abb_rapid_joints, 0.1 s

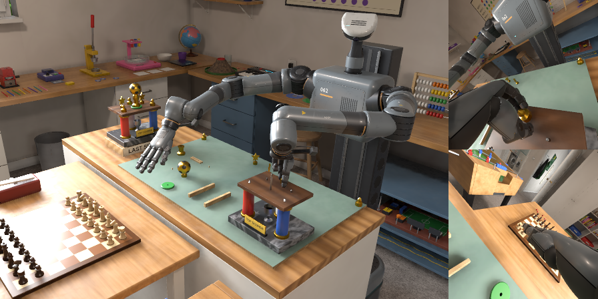R joints 59 61 -55 76 74 -53 13, 736 -320 120, 0 0 -100, 97 25 0, 29, tips 59 103 74, 33 143 96, 6 153 101, -22 144 97. L joints 83 47 -68 73 130 -98 -93, 565 104 175, -3 -1 -100, 76 65 -3, 30, tips 17 -24 123, 26 -70 124, 6 -70 124, -13 -40 67. Torso joints 565. Base. Camera 1520 833 799, -63 -67 -40, -73 68 2
T_ROB_R: MoveAbsJ [59.5,60.8,-55.1,76.0,73.7,-53.0,13.0], vmax, fine, tool0;
T_ROB_R: g_MoveTo 28.7;
T_ROB_R: Set_thumb [58.5,103.0,74.1];
T_ROB_R: Set_index [33.4,143.0,96.3];
T_ROB_R: Set_middle [5.6,153.3,101.4];
T_ROB_R: Set_ring [-21.8,143.9,97.2];
T_ROB_L: MoveAbsJ [83.0,46.8,-68.3,72.7,130.1,-97.8,-92.6], vmax, fine, tool0;
T_ROB_L: g_MoveTo 29.6;
T_ROB_L: Set_thumb [16.6,-23.7,123.4];
T_ROB_L: Set_index [25.6,-69.7,124.4];
T_ROB_L: Set_middle [5.6,-69.9,124.3];
T_ROB_L: Set_ring [-13.1,-40.4,66.6];
Set_torso [565.4];
Set_base [0.0,0.0,0.0];

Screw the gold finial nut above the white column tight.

T_ROB_R: MoveAbsJ [59.8,61.1,-54.9,76.2,73.9,-53.4,13.0], vmax, fine, tool0;
T_ROB_R: g_MoveTo 28.1;
T_ROB_R: Set_thumb [58.2,103.1,74.1];
T_ROB_R: Set_index [33.3,142.6,96.7];
T_ROB_R: Set_ring [-22.0,143.9,97.2];
T_ROB_L: MoveAbsJ [82.0,58.2,-70.2,86.3,131.6,-78.2,-71.4], vmax, fine, tool0;
T_ROB_L: g_MoveTo 29.8;
T_ROB_L: Set_thumb [16.6,-23.8,123.4];
T_ROB_L: Set_index [25.3,-69.2,124.3];
T_ROB_L: Set_middle [5.6,-70.2,124.3];
T_ROB_L: Set_ring [-13.2,-40.2,66.3];
Set_torso [561.1];
Set_base [0.0,-0.1,0.0];
